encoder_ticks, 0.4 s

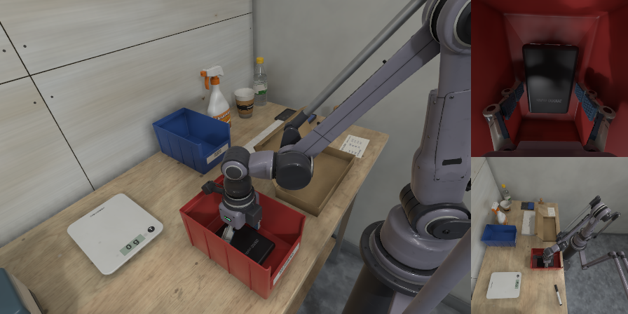R joints -29 13 143 0 90 29, 302 167 26, 0 0 -100, 1 -100 0, 94. Camera 61 436 552, 53 -59 -61, -77 -63 -6
1716,2200,3678,2045,3072,2374,94

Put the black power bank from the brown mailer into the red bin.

1716,2078,3491,2045,3072,2374,94
